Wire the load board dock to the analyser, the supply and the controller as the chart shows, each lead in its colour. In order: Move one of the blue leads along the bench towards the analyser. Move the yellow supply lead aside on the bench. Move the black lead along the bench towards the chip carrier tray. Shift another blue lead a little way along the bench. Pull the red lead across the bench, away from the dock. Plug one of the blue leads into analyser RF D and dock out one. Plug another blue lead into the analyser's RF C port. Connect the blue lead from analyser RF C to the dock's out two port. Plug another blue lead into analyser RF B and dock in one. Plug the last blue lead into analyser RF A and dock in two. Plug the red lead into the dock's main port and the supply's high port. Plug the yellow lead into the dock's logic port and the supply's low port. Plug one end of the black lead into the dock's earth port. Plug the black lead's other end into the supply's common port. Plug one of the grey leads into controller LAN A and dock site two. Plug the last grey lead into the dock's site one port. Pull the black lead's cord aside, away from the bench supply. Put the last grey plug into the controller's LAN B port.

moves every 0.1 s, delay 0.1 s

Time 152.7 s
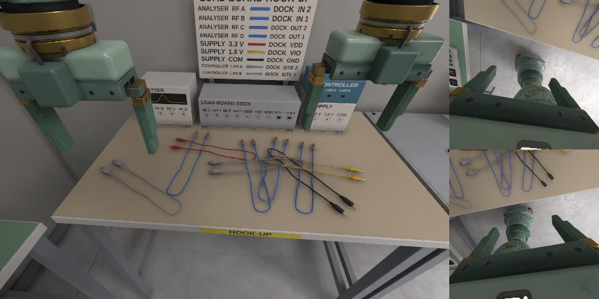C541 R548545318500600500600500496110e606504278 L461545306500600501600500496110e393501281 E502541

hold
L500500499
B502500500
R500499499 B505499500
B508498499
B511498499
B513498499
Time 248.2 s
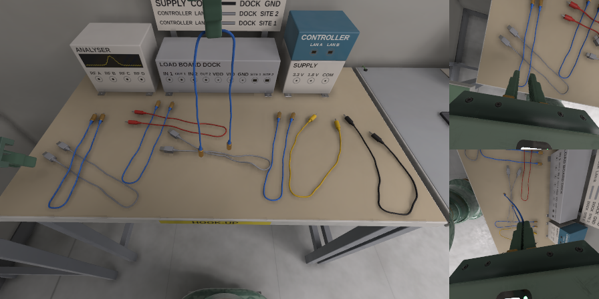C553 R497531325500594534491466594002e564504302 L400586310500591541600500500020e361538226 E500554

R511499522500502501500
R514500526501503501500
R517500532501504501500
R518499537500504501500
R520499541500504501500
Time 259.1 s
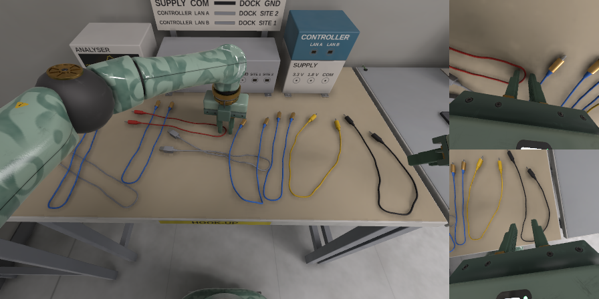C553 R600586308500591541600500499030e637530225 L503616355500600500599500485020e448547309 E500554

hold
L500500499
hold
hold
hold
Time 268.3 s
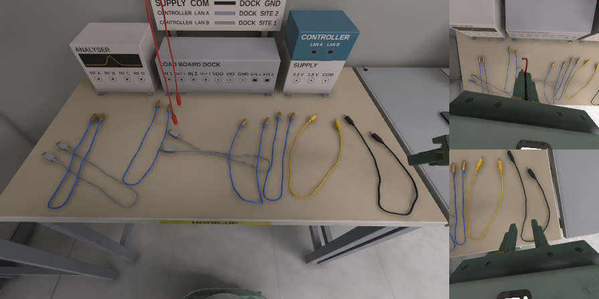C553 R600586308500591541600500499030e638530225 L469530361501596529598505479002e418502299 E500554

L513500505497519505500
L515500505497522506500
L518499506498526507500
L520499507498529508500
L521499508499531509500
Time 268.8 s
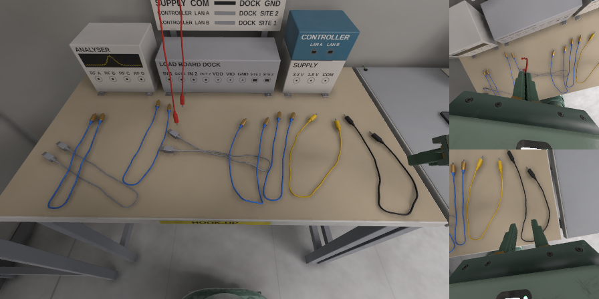C553 R600586308500591541600500499030e638530225 L477530364502597523581512442002e429504303 E500554

L523499508500533510500
L523500508502533510500
L521499508503531509500
L518499507503528508500
L516499506503525507500
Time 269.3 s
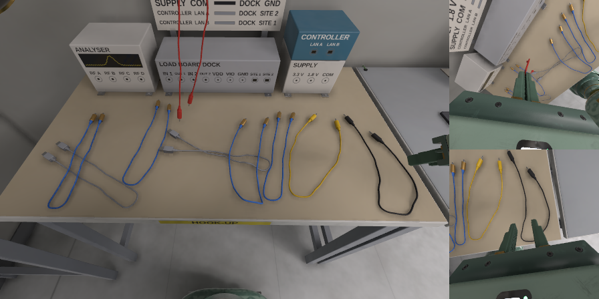C553 R600586308500591541600500499030e637530225 L488530368499597523533523408002e447507304 E500554

L515499505503522506500
L512499504503518504500
L510499503503515503500
L507499503503512502500
L506499502502509502500
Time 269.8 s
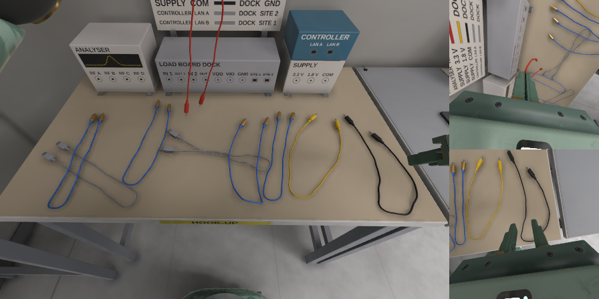C553 R600586308500591541600500499030e637530225 L496530371499596529495529404001e455508303 E500554

L504500501502506501500
L502502498501503500500
L499505496
L498510493
L499515490
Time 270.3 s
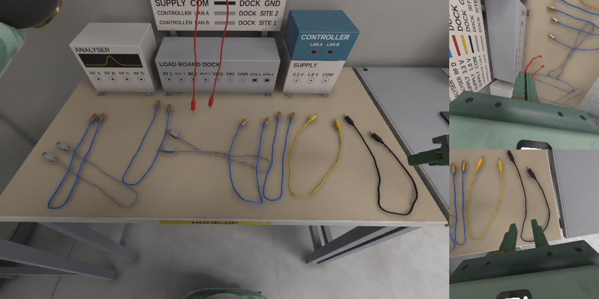C553 R600586308500591541600500499030e637530225 L498531371500595531485531406001e453509304 E500554

L498520487
L497522485499500500500
L497522480
L496523473498500500500e471508502
L495524463497500500500e468505500
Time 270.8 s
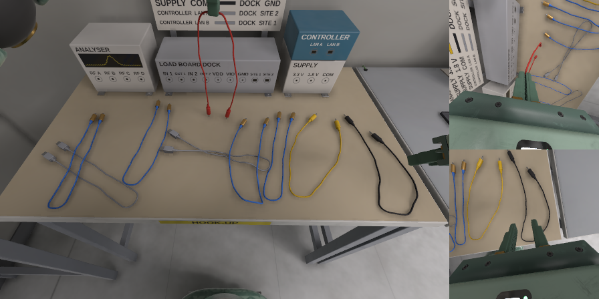C553 R600586308500591541600500499030e638530225 L497541364500595532485531406001e441516307 E500554

L494522455496500500500
L493522449496500500500
L493522446496500500500
L492526445495500501500
L493529447494499501500
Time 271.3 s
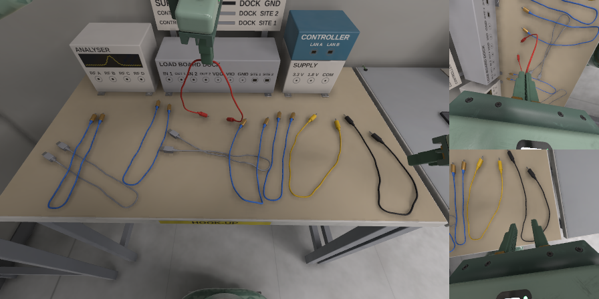C553 R600586308500591541600500499030e638530225 L493553341501596528485528405001e424517306 E500554

L493535450494499500500
L493540452493500500500e487517500
L494543456493500500500e492524502
L495546459493500500500e495529503
L495550464492500500500
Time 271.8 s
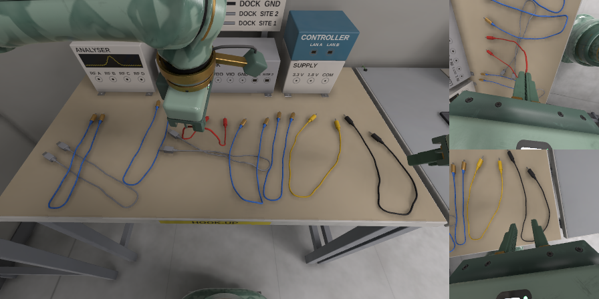C553 R600586308500591541600500499030e638531225 L489573315500598519485519403001e416524306 E500554

L495551469492500500500
L497549474492500500500
L498546479493500500500
L498541485495500500500e498535496
L498534490496500500500e498531495
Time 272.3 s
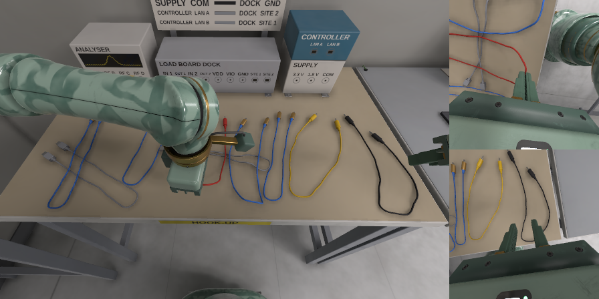C553 R600586308500591541600500499030e638530225 L487598300500600506485506401001e415542306 E500554

L498527494497500500500e498525495
L499521497497500500500
L500514499
L500509499499500500518
L500504499
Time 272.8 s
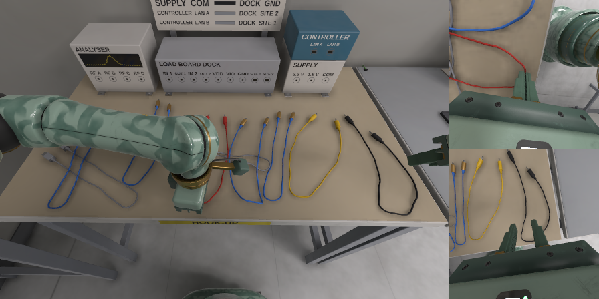C553 R600586308500591541600500499030e638530225 L487612297500600500485500401001e414554304 E500554

hold
hold
hold
L500494500
L500487500
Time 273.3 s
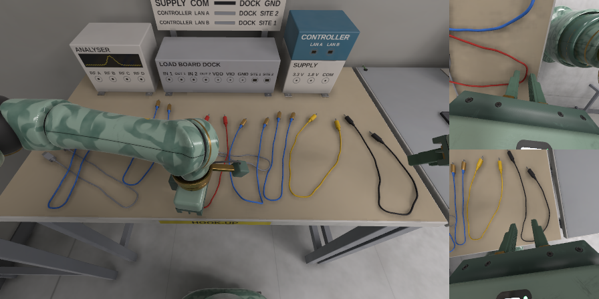C553 R600586308500591541600500499030e638530225 L487613297500600500485500401019e414554304 E500554

L500475500
L500463500
L500453500
L500451500
L500460500e500470501
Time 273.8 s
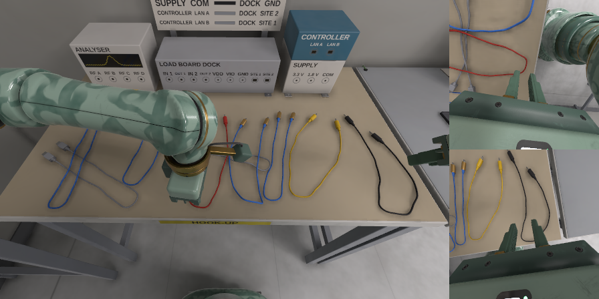C553 R600586308500591541600500499030e638530225 L487598297500600500485500401019e414542306 E500554

L500472500
L500486500
hold
hold
hold
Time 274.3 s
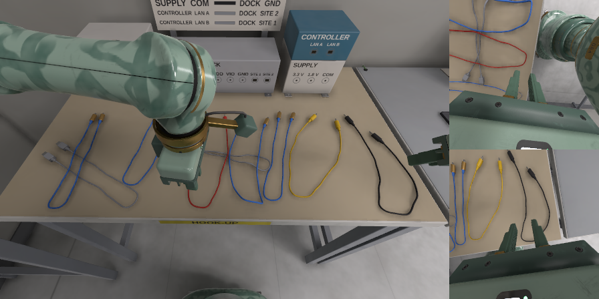C553 R600586308500591541600500499030e638530225 L487586297500600500485500401019e414532306 E500554

hold
R491500503 L498501504500495498500
R480501507500499500492 L495502510500488497503
R463503514 L490504519500479495500
R449504519500499500500 L487506526501471493500
R439505523500498500500 L485508531502466492500
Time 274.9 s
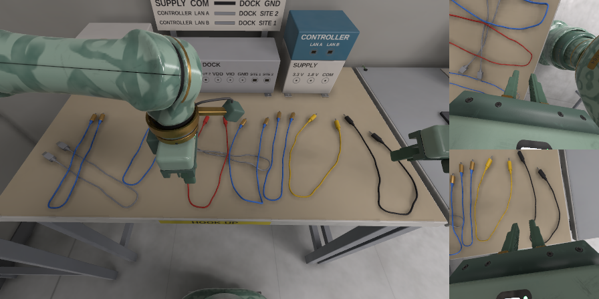C553 R589587312500591541600500500022e638534234 L484587303505600500507500400022e410533305 E500554

R437505524500498500500 L484508532503465492500e475512487
R437505524500498500500 L484508533504464492500
R436505524500498500500e460519570 L484508533505463493500
R435505523500498500500 L484508533506463494500
R436505523501498500500 L484508533508464494500
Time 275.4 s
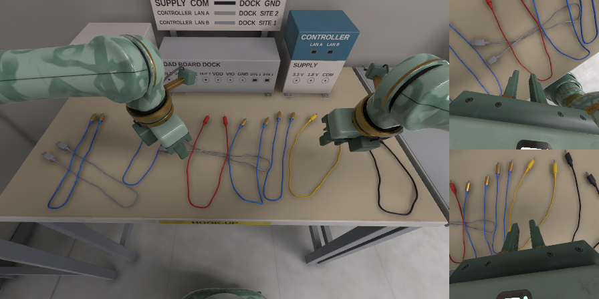C553 R556590326498592540600500503022e625550272 L476592321515598513567500426022e397538298 E500554

R437505523501498500500 L484508532508464495500
R436505523501498500500 L484508533509464496500
R439504523500498500500 L485507532509465498500
R445504520500498500500 L486506528509468499500
R458503515 L490504522507475499500
